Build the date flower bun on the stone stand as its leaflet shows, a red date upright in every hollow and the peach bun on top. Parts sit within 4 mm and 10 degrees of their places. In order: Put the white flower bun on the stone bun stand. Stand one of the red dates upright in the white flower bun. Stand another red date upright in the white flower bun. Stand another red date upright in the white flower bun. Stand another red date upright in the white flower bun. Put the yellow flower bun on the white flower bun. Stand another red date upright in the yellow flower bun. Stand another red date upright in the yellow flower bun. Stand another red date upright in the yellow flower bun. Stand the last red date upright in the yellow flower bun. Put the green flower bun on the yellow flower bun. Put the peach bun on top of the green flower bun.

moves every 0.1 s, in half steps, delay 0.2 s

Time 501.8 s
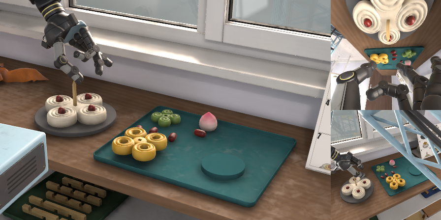C526 R449641605551576460561500579055t500462677i530617663m500540679r470475619e402513545

Rt500493500i500495503m500505500
Rt500493500i500495503m500505500
Ri500495503m500505500
Rt500496500i500495503m500505500
Ri500495503m500505500
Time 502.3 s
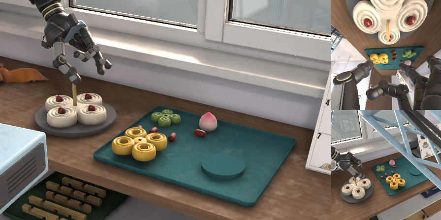C526 R449641605551576460561500579072t500452678i530609668m500547680r470475619e402513545

R503498497501502503500t500498501i500496503m500505500
R506498494i500496502m500505500
R513496492504504506500t500498501i500495502m500505500
R517496489506508506500t500498501i500495503m500505500
R521496482506510508500t500497501m500505500
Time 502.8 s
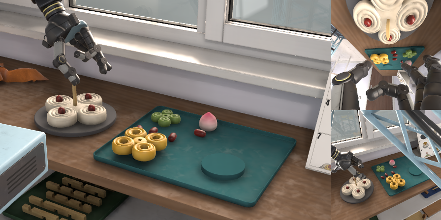C526 R450641605550577460562500578083t500448678i530603672m500554680r470475619e403513544

R524498479508510509500m500505500
R526498479508510509500t500497500i500496502m500505499
R522496478508510509500t500497500i500495502m500505499
R522498478508512509500t500497500i500495502
R522498478509512510500i500496502
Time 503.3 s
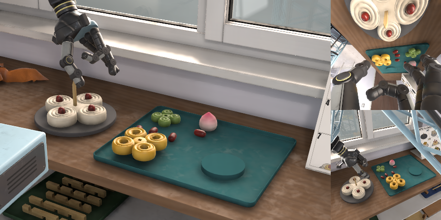C526 R455640600541583462568500573094t500444679i530597675m500562680r470475619e410507541

R524498479510512508500t500498500
R524498479508510507500i500498501m500501500
R525498477508510509500t500498500
R524500474508512509500
R523498476510512508500
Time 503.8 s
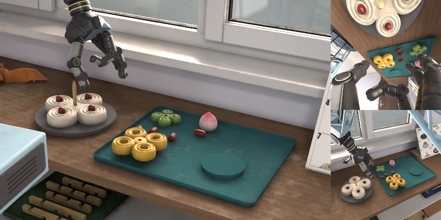C526 R461640594531588465575500566100t500442679i530592677m500565679r470475619e417502536

R522498478510510508500m500501500
R523498476508510507500
R524498474508512507500
R524498474511512506500
R524498474511512506500
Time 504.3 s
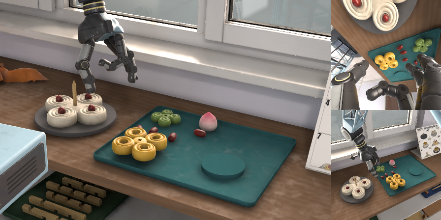C526 R467640588521593469582500558102t500440679i530591678m500566679r470475619e424496530

R524500474509512505500t500499500
R522504474509512505500
R522508474511512506500
R522510474511510506500
R522514474509510505500
